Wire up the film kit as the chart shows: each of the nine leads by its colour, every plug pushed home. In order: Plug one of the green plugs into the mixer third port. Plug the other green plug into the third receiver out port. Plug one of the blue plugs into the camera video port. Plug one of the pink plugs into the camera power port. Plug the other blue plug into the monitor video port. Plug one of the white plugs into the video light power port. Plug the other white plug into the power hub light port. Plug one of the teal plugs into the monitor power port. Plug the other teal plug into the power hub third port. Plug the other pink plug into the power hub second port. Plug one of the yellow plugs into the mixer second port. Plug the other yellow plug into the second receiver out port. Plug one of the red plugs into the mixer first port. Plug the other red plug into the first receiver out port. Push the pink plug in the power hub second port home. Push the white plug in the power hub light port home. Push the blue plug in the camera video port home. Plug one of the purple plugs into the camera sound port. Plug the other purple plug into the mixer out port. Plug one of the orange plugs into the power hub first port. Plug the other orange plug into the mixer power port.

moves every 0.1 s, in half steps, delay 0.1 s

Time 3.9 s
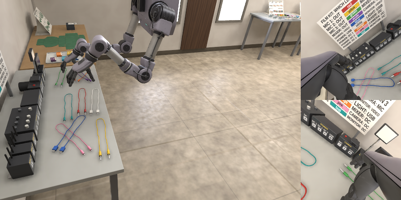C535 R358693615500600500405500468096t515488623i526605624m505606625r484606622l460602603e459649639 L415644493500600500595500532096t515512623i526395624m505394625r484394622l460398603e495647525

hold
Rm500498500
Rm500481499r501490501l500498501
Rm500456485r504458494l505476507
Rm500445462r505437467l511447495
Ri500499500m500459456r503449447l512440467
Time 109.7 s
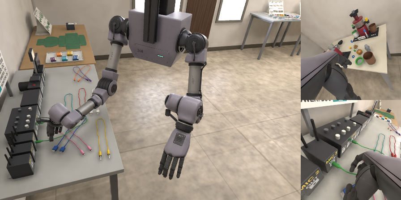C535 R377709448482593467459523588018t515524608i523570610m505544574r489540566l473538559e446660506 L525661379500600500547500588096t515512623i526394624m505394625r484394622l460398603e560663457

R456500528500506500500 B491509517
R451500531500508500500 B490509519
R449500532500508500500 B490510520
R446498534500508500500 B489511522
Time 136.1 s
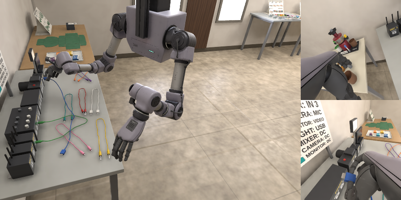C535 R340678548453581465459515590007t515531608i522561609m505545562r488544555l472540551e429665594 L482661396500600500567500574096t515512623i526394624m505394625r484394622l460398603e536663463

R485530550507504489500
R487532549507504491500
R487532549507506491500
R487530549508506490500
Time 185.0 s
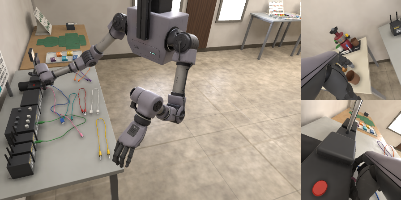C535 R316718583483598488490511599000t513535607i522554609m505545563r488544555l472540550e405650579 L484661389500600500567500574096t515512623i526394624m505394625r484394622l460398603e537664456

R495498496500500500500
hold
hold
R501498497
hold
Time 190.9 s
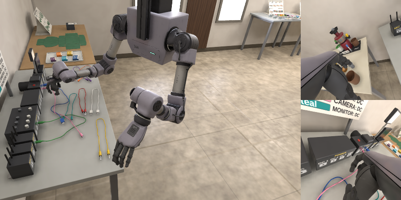C535 R352700538504598482422514561018t516523608i523570610m505544574r489540566l473538559e432666582 L484661389500600500567500574096t515512623i526394624m505394625r484394622l460398603e537663456

R523500452502468492500
R523502452500470493500
R524504454499468494500
R523506456500468496500
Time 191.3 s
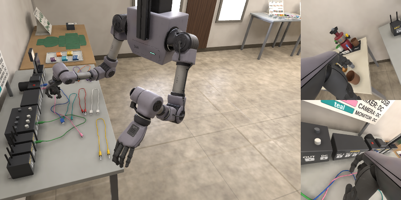C535 R358700527514598486411518542018t516523608i523570610m505544574r489540566l473538559e435668574 L484661389500600500567500574096t515512623i526394624m505394625r484394622l460398603e537663456

R523506456501468497500
R522504455501468497500
R523506456499468498500
R523508456497466499500
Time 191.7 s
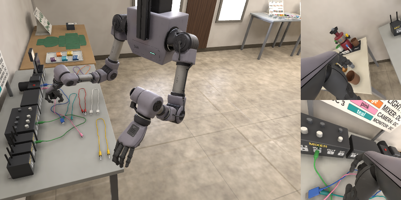C535 R363701517520598491404521516018t516523608i523570610m505544574r489540566l473538559e440670566 L484661389500600500567500574096t515512623i526394624m505394625r484394622l460398603e537663456

R522508459498466501500
R521508460498468504500
R519508461497470506500
R521512465495470508500
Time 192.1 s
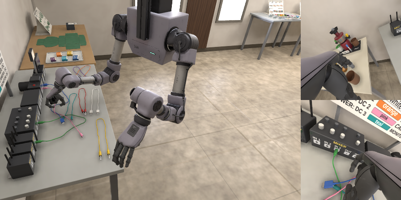C535 R368703508520598495402519492018t516523608i523570610m505544574r489540566l473538559e445671562 L484661389500600500567500574096t515512623i526394624m505394625r484394622l460398603e537663456

R518520471493472511500
R514528480491478517500
R508544490493488511500
R502556496496496505500
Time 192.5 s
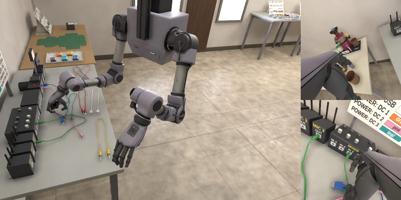C535 R371708502512599493404509473018t516523608i523570610m505544574r489540566l473538559e452672563 L484661389500600500567500574096t515512623i526394624m505394625r484394622l460398603e537663456

R498548501
R498532501
R501518502
hold
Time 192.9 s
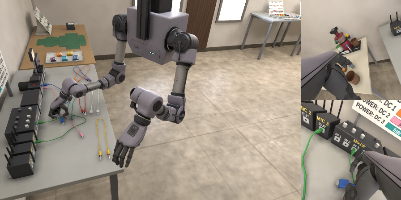C535 R371717502511599492404508472018t516523608i523570610m505544574r489540566l473538559e453672563 L484661389500600500567500574096t515512623i526394624m505394625r484394622l460398603e537663456

R500500500
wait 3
R500502500
R502506499
R503510498
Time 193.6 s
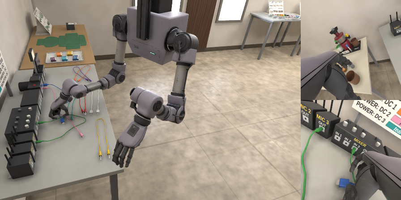C535 R371718502511599492404508472018t516523608i523570610m505544574r489540566l473538559e453672564 L484661389500600500567500574096t515512623i526394624m505394625r484394622l460398603e537663456

R503512498
R502512499
R500510500500498500500
R500510500
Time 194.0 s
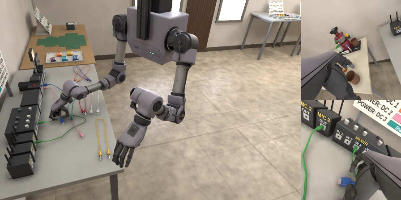C535 R372720501511599492404508472018t516523608i523570610m505544574r489540566l473538559e453672563 L484661389500600500567500574096t515512623i526394624m505394625r484394622l460398603e537663456

R502508499
R502508499
R502510499
R501510502500498500500
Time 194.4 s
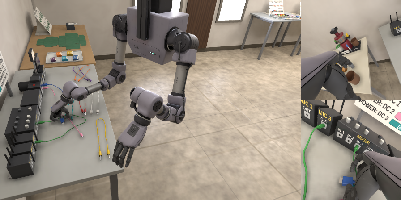C535 R372722501511599492405508471018t516523608i523570610m505544574r489540566l473538559e454672563 L484661389500600500567500574096t515512623i526394624m505394625r484394622l460398603e537663456

R503510501
R501510502
R500510500
R500508500
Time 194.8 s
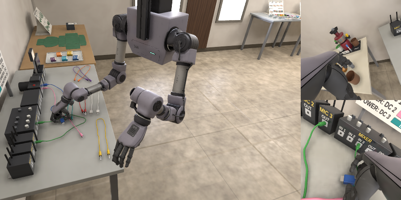C535 R372725501511599492405508470018t516523608i523570610m505544574r489540566l473538559e454672564 L484661389500600500567500574096t515512623i526394624m505394625r484394622l460398603e537663456

hold
hold
hold
R498502504
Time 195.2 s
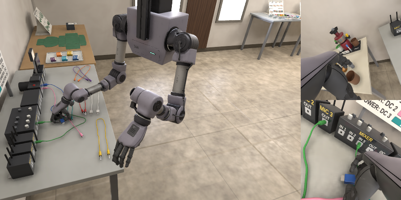C535 R372725501511599492405508470018t516523608i523570610m505544574r489540566l473538559e454672563 L484661389500600500567500574096t515512623i526394624m505394625r484394622l460398603e537663456

R494502506
hold
R498500501
hold
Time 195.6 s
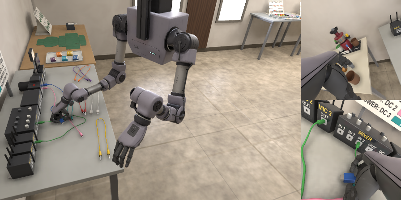C535 R371726502511599492405508470018t516523608i523570610m505544574r489540566l473538559e453672564 L484661389500600500567500574096t515512623i526394624m505394625r484394622l460398603e537663456

hold
Rt500502500i500499500
Rt500505500i500495500
hold
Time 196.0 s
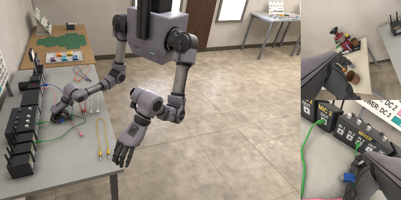C535 R372726502511599492405508470017t516524608i523569610m505544574r489540566l473538559e453672564 L484661389500600500567500574096t515512623i526394624m505394625r484394622l460398603e537663456

Ri500495500
Ri500495500
Rt500501500i500495500
Rt500499500i500497500
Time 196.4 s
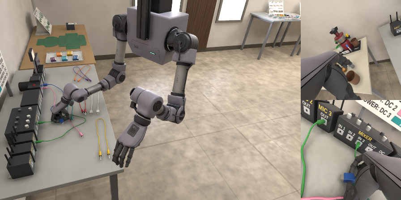C535 R372726502511599492405508470010t516528609i522563610m505544574r489540566l473538559e453672564 L484661389500600500567500574096t515512623i526394624m505394625r484394622l460398603e537663456

Rt500501499i500497499r500500499
Rt501505498i500495497m500500497r500500497l500500498
hold
Rm500500497r500500497l500500497
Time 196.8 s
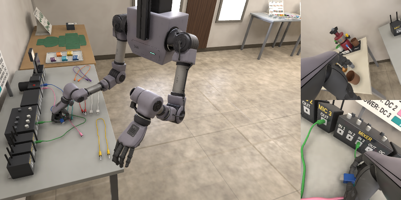C535 R372726502511599492405508470009t516528608i522561609m505544573r489540565l473538559e453672564 L484661389500600500567500574096t515512623i526394624m505394625r484394622l460398603e537663456

Rm500500497r500500497
Rt500504499m500500497l500500498
Rm500500497r500500497l500500498
hold
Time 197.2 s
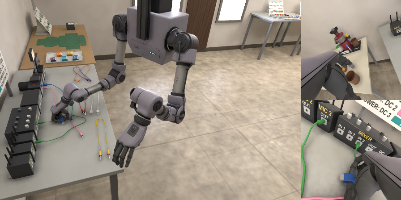C535 R372726502511599492405508470008t515528608i522560609m505544569r489540561l473538555e453672564 L484661389500600500567500574096t515512623i526394624m505394625r484394622l460398603e537663456

Rt501505499i500496499m500500497r500501498l500501498
hold
Rt501506498i500494498m500501498r500501499
R500492500t501512495i499489495r500501500l500501499
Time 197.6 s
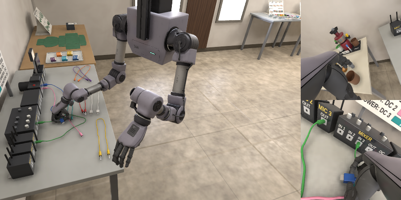C535 R372726502511599492405508470008t515529609i522560609m505544565r488541558l473538553e453672564 L484661389500600500567500574096t515512623i526394624m505394625r484394622l460398603e537663456

R502484499t503519491i499483490r500501499
R500482500t503520491i498482490m500500499r500501499l500501499
R500484500i499482489r500501498l500501499
R500484500m500500498l500501499
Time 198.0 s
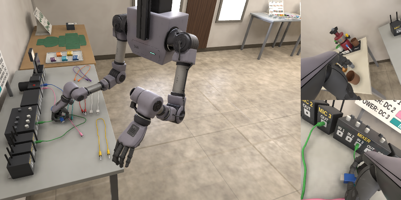C535 R372723502511599492405508470007t514530608i522559609m505545565r488542558l472539552e453672564 L484661389500600500567500574096t515512623i526394624m505394625r484394622l460398603e537663456

R500484500t504519491
R499490498l500500499
hold
R500500500
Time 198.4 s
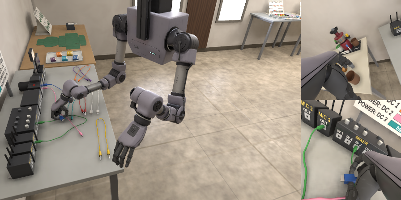C535 R372720502511599492405508470006t513530608i522559610m505545563r488543556l472540551e453672564 L484661389500600500567500574096t515512623i526394624m505394625r484394622l460398603e537663456

hold
hold
R499492505496502498500
R498480508492506498500
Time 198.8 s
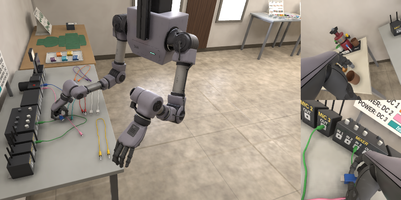C535 R372720502511599492405508470006t513530608i522559610m505545563r488543556l472540551e453672565 L484661389500600500567500574096t515512623i526394624m505394625r484394622l460398603e537663456

R495468515486508496500
R494460517480510493500
R492448526476510491500
R490436531472512488500
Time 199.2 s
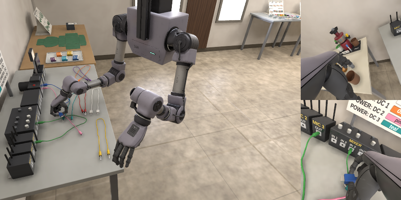C535 R371712505514597479403509476006t513531608i522559610m505545563r488543556l472540551e450672575 L484661389500600500567500574096t515512623i526394624m505394625r484394622l460398603e537663456

R489434537474516487500
R488440539481520488500
R489448537488526491500
R489462532491530493500
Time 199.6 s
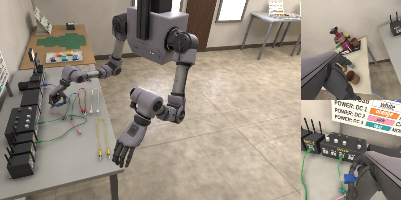C535 R368698512517591462402513487006t513531607i522559610m505545563r488543556l472540551e442668591 L484661389500600500567500574096t515512623i526394624m505394625r484394622l460398603e538663456

R491470528494532497500
R489474529495532499500
R490476527493532500500
R489476525493532500500
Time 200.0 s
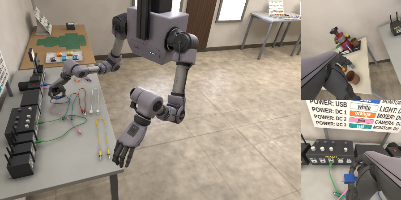C535 R366692518511588455401516507006t513531607i522559610m505545563r488543556l472540551e441666596 L484661389500600500567500574096t515512623i526394624m505394625r484394622l460398603e538663456

R489478525492530502500
R489480525490530503500
R490482527490530503500
R488482528489532504500
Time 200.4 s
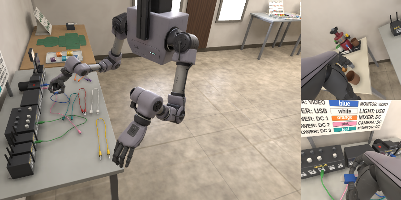C535 R363687524496585447407516532006t512531607i522559610m505545563r488543556l472540551e442664602 L484661389500600500567500574096t515512623i526394624m505394625r484394622l460398603e537663456

R488486530487530505500
R484488532488528507500
R480488537486528508500
R477488539484526509500
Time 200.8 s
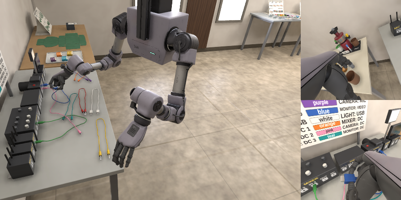C535 R359683530480579442415516550006t512531607i522559610m505545563r488543556l472540551e441660609 L484661389500600500567500574096t515512623i526394624m505394625r484394622l460398603e537663456

R475490545484522509500
R473492548488518507500
R471496557491518505500
R467502566497518502500
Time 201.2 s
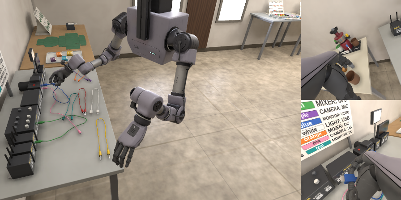C535 R354681538468572438422517560006t512531607i522559610m505545563r488543556l472540551e437653619 L484661389500600500567500574096t515512623i526394624m505394625r484394622l460398603e538663456

R463508571503522498500
R460512570508526493500
R460516563508528490500
R462520562512530488500
